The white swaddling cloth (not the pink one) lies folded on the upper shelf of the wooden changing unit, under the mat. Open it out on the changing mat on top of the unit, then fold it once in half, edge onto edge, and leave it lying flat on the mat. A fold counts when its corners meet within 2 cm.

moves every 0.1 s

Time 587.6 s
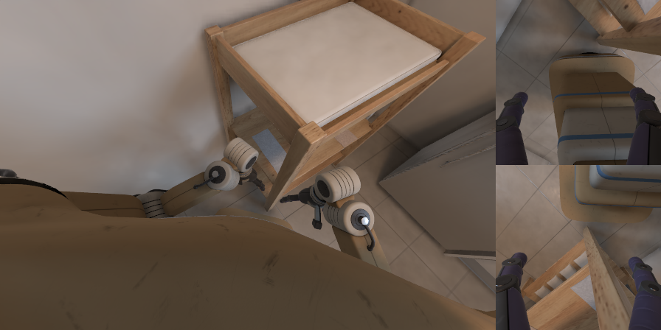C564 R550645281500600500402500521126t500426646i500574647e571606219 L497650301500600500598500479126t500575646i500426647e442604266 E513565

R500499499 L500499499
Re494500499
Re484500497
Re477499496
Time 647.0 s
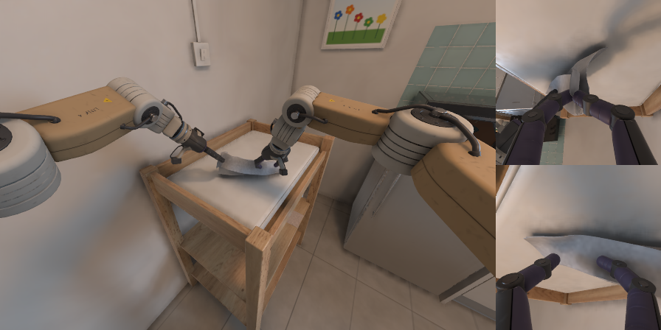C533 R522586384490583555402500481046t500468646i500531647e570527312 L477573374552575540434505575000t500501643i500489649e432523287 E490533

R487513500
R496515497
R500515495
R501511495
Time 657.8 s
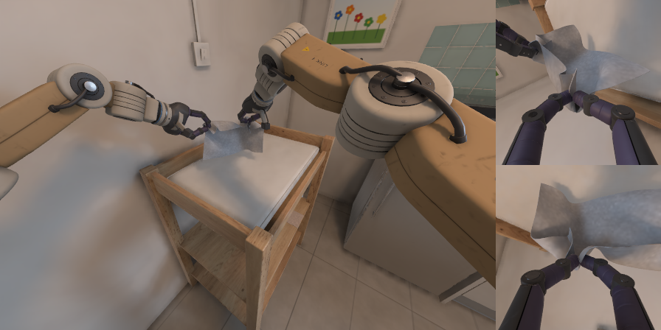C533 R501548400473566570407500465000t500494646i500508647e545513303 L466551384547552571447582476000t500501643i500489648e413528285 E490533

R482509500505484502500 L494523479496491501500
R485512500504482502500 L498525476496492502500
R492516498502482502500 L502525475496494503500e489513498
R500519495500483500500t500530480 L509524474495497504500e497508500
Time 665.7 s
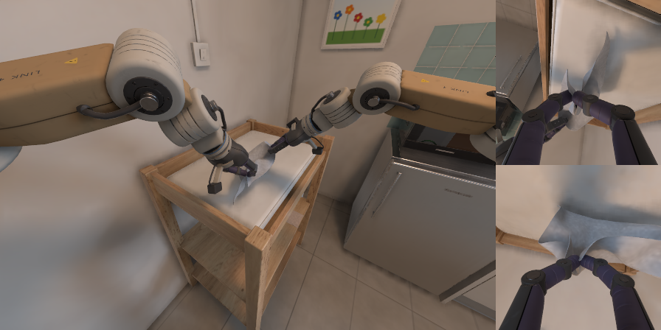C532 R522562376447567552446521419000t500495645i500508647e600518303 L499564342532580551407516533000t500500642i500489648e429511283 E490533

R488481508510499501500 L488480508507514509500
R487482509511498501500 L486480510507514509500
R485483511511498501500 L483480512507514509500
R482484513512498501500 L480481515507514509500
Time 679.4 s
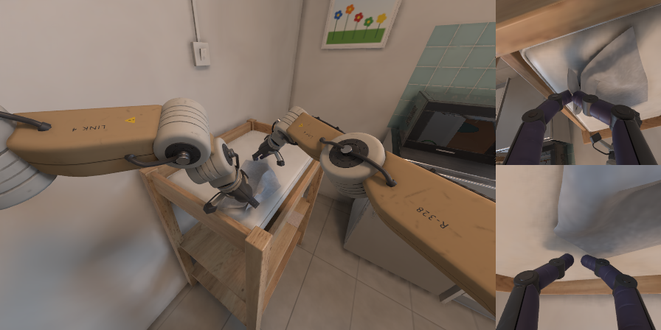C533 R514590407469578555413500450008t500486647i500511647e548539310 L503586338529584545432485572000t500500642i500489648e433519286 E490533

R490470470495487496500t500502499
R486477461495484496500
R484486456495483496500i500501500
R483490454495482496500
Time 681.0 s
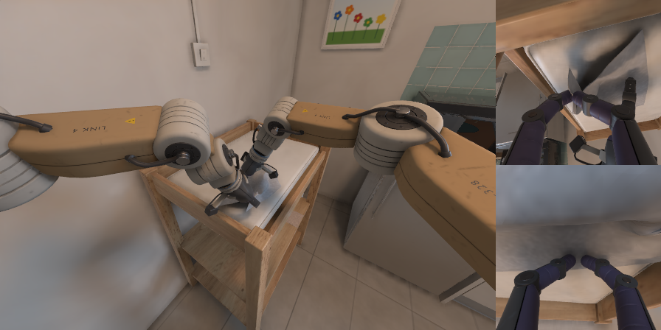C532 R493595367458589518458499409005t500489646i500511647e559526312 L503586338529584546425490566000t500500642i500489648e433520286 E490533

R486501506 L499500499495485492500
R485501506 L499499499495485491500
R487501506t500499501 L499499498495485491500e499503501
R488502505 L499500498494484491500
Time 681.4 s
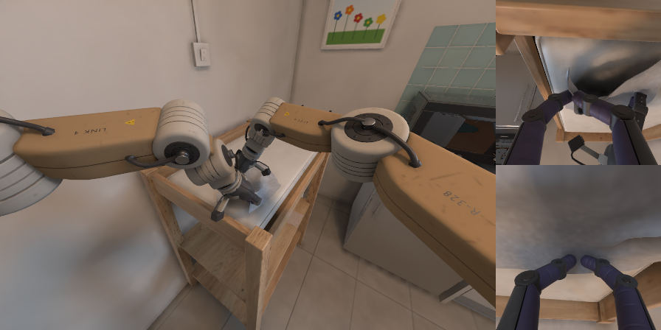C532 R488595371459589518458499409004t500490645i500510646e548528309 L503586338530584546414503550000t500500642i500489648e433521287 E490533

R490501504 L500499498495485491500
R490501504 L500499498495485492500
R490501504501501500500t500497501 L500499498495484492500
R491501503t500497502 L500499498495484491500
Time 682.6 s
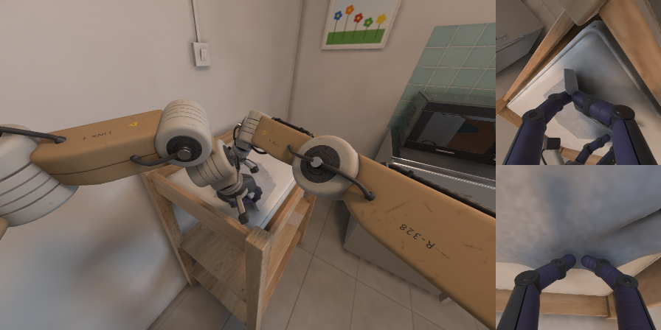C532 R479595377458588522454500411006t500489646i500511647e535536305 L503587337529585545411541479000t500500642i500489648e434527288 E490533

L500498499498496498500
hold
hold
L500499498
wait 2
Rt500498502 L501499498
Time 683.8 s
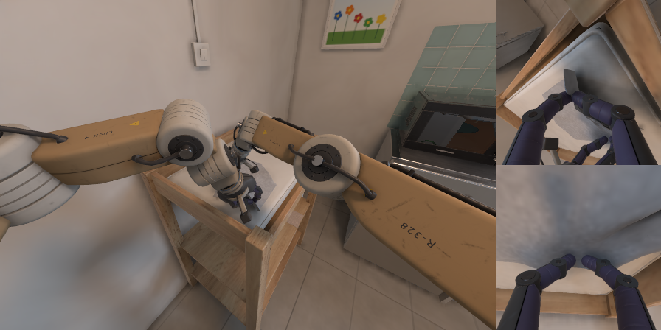C532 R479595377457588522455500411007t500488647i500512647e535536305 L504587337529585544412542477000t500500642i500489648e434526288 E490533

R507476500507492499500t500492501i500505500
R516470499510490499500t500483499i500517500
R522472496511487498500t500478499i500523500
R527477494512486497500t500484499
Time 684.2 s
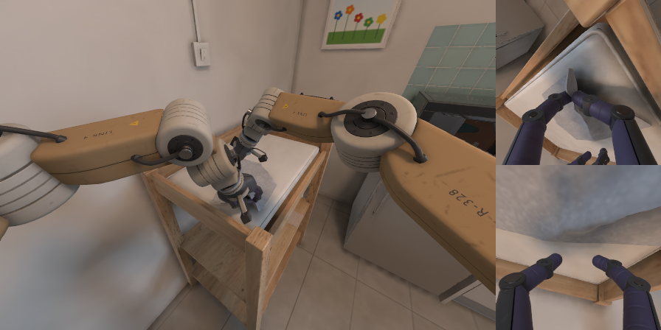C532 R486583377455585528470515406045t500468647i500529647e547523307 L504587337529585544412542477000t500500642i500489648e434526288 E490533

R529483493512485497500 L500498499501499499500
R529486492511485497500 L500490502503495494500
R529486492511485497500 L500481505505492489500
R528486493511485496500 L499476506506490486500
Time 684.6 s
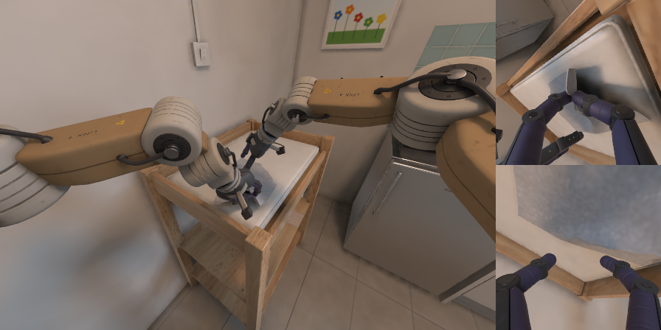C532 R498577375452581533492533406056t500463646i500536647e567513308 L504582339534579551419552473000t500500642i500489648e430527288 E490533

R528487493511485496500 L500476505506490486500
R528487493511485497500 L500477505506490486500
R527487493511486497500 L501480505506491488500e489501499
R527490490512486496500e533498493 L500487503504494492500
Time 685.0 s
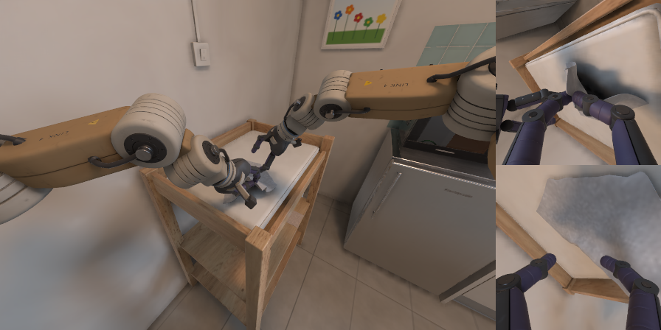C532 R510572373448578536513549414056t500463646i500536647e581508304 L504573342540568562434568468000t500500642i500490648e425527288 E490533

R524495485512486496500e534504494
R521502480512486496500e533505493
R517506476512487495500e530504491
R516509473512487495500e531509491
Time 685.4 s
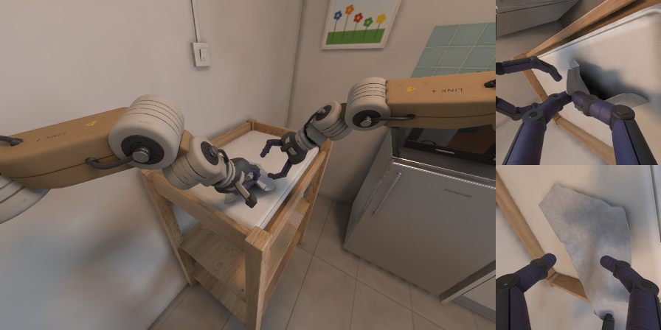C532 R519574364446574540533562429056t500463646i500536647e597508300 L504573342540567562435569468000t500500642i500490648e424527288 E490533

R516510473513487495500e531513491
R516511473513487495500e529511489 L499498499
R514511473512487495500e528513489
R511513474511488496500e524519492
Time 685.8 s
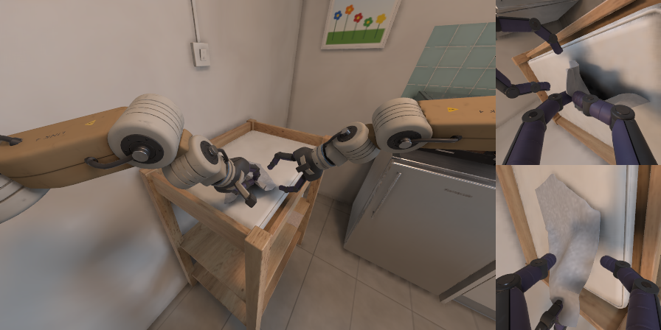C532 R526579354443570543549571450056t500463646i500536647e610513295 L504573342540567562435569468000t500500642i500490648e424527288 E490533

R507517476509490497500e518519495
R499520481505494498500
R493519486502497499500
R493512492
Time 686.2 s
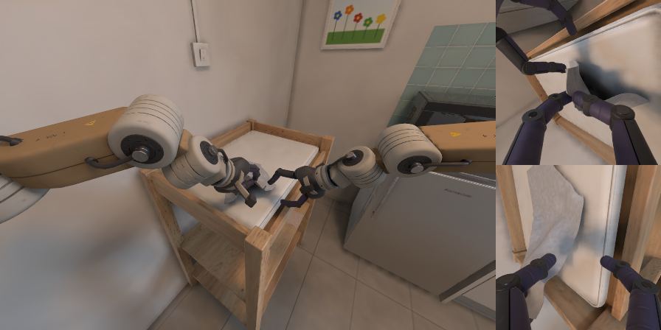C532 R525587347441568543555573459056t500463646i500536647e615520295 L504573342540567562435569468000t500500642i500490648e424527288 E490533

hold
hold
hold
hold
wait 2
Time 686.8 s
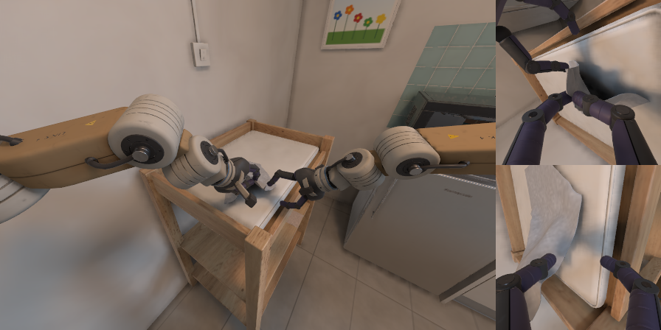C532 R525587347441568543555573459056t500463646i500536647e614520295 L504573342540567562435569468000t500500642i500490648e424527288 E490533

R498498501
L498498499
R498498500
hold
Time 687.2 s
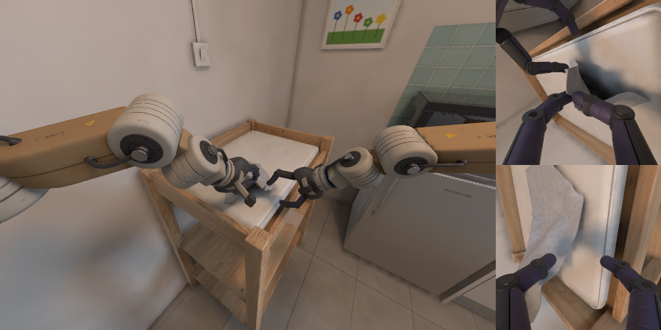C532 R525587347441568543555573459056t500463646i500536647e614520296 L504573342540567562435569468000t500500642i500490648e424527288 E490533

hold
R490498505
R480498512
R476498514 L499499499
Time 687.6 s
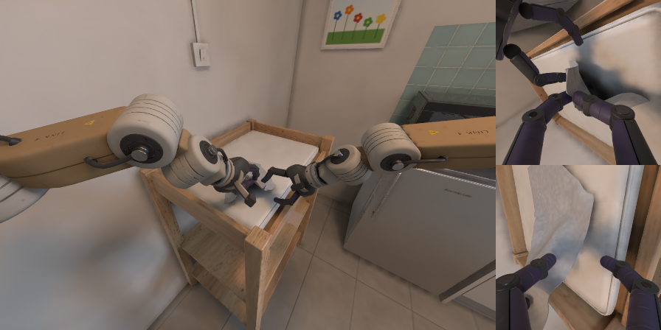C532 R519587351441568543555573459056t500463646i500536647e610520299 L504573342540567562435569468000t500500642i500490648e423527288 E490533

R476498515
R477498514
R477498515
R479497516
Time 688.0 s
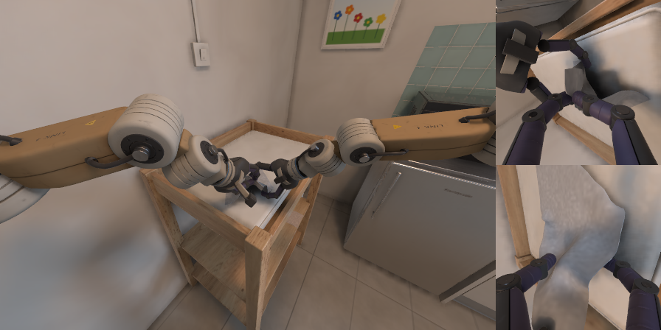C532 R510587358441568543555573459056t500463646i500536647e600519304 L504573342540567562435569468000t500500642i500490648e424527288 E490533

R483496519
R494494521
R505493523 L499499498500501500500
R511492523501501500500 L500504496499503503500
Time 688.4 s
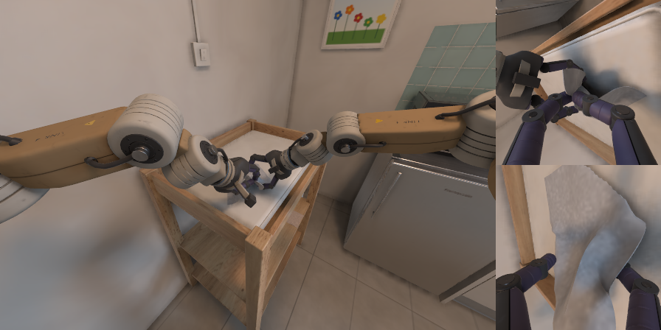C532 R509585368441568543555573459056t500463646i500536647e594520307 L504573342541568562434568468000t500500642i500490648e424527288 E490533

R513493523501502500500e496499501 L499508493498504506500
R514493522500504500500 L499510492497505508500
R513492522500505500500 L499511492497506508500
R513494521500506500500 L499511492497506508500
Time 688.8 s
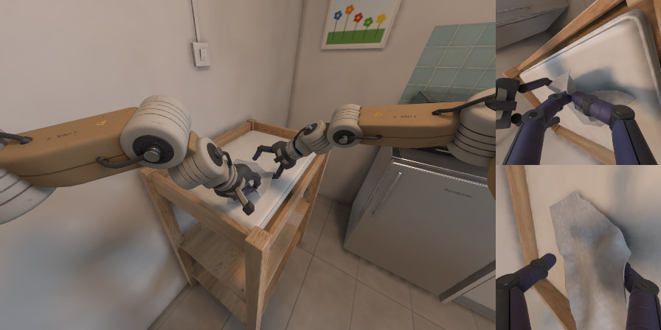C532 R515583378443568546552573456056t500463646i500536647e593519307 L504578339537574556425559471000t500500642i500490648e426527288 E490533

R513495521501507499500 L499511492497506508500
R515496522501508499500 L499511492496506508500
R515498522500509500500 L499512492496506508500
R515501521500510500500 L499512492497505508500
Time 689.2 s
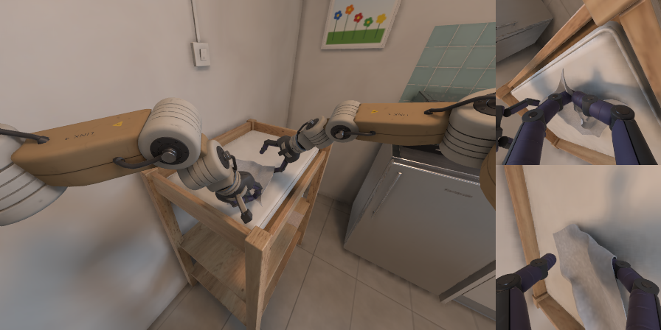C532 R521582388450569552547573450056t500463646i500536647e591520308 L504584336532581549416548475000t500499642i500489648e430526288 E490533

R515502520501511500500 L499510493497505507500
R515502520501511500500 L499505495498504504500
R515502520501510500500
R514503520500507499500
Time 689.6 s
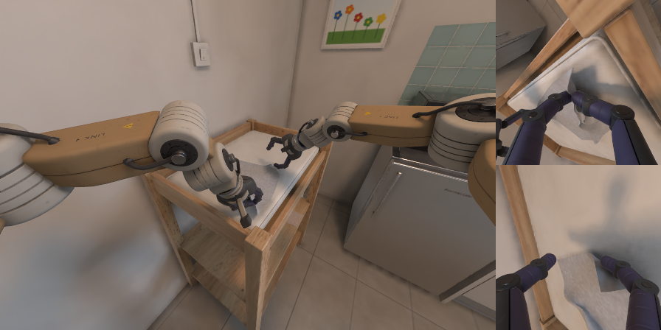C532 R528584398458568560539573444056t500463646i500536647e588523309 L504586335530584545413543478000t500499642i500489648e432526288 E490533

R515503521500504499500
R516502521501502500500
R516503521
R516503520
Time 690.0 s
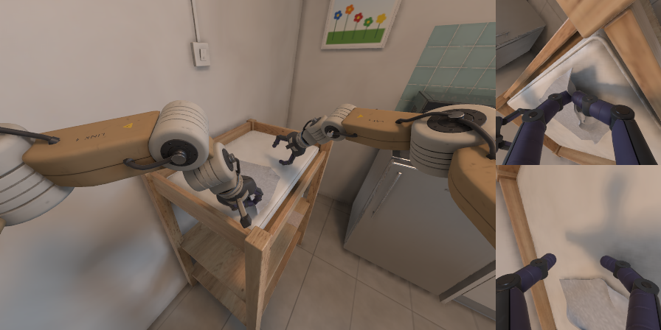C532 R535586408459568560538573443056t500463646i500536647e584527311 L504586335530584545413543478000t500499642i500489648e432526288 E490533

R512502516
R507500508
R502499501
hold
hold
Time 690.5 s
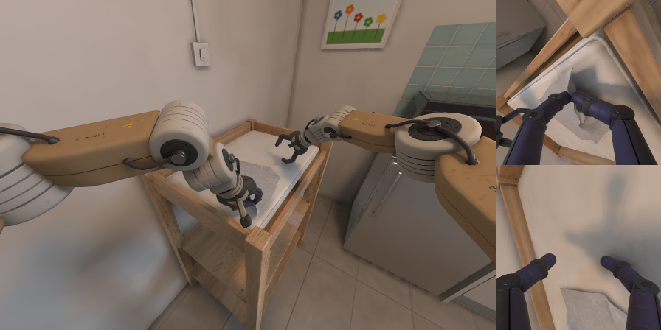C533 R538587412459568561538573443056t500463646i500536647e580531313 L504586335530584545413543478000t500499642i500489648e432526288 E490533

hold
hold
R500498497
R500498496
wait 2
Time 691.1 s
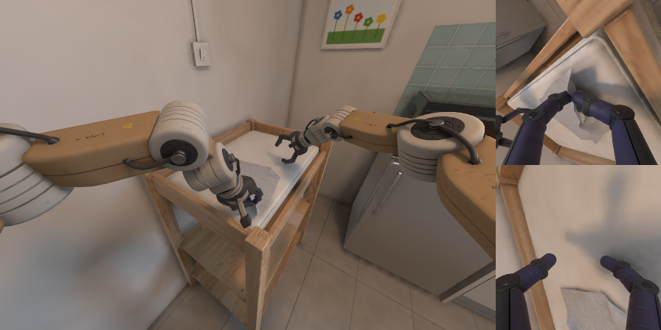C532 R538587411459568561537573443056t500463646i500536647e581530312 L504586335530584545413543478000t500499642i500489648e432526288 E490533

hold
R498494495497504502500t500512500i500488500
R496490492494508505500
R494486490492512507500t500513499i500487499
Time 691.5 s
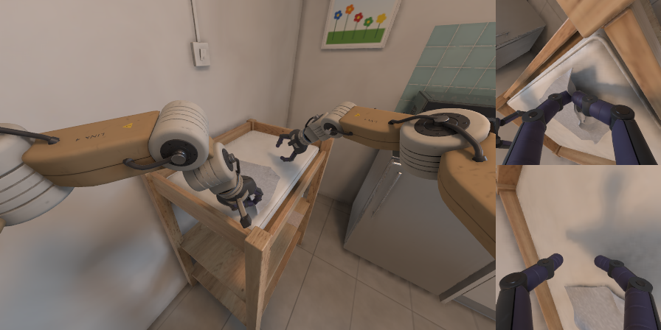C533 R537585410461570560529571436036t500474646i500527647e580529312 L504586335530584545413543478000t500499642i500489648e432526288 E490533

R494485490491514508500t500512499i500487499
R493484490491514508500t500508498i500489497
R493486489491514508500t500503500i500496500
R492489488491514509500t500504499i500493498
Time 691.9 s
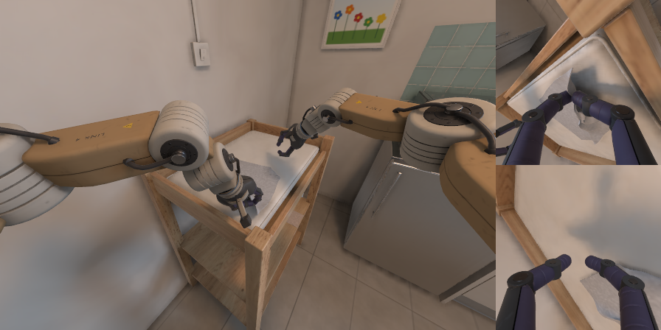C533 R535579406464573559505564424017t500483645i500516646e579525311 L504586335530584545413543478000t500499642i500489648e432526288 E490533

R491494486492515509500t500514495i500480492
R491498485493515508500t500502499i500496499
R490500485493515508500t500508497i500488495
R490501485492515509500t500494504i500510505
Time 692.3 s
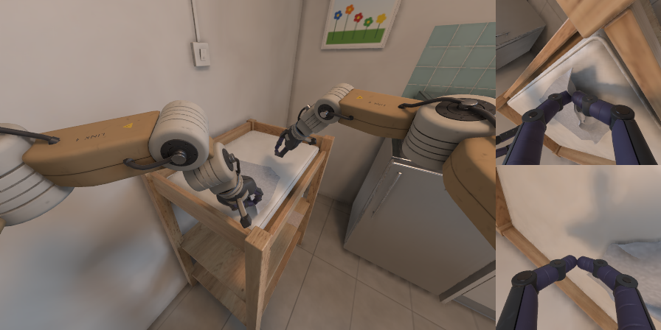C532 R531579401468575558479555419000t500491643i500505642e580523311 L504586335530584545413543478000t500499642i500489648e432526288 E490533

R489501484492515509500t500494503
R490501485493515508500
R490501485493515508500i500504501
R490501485493515509500
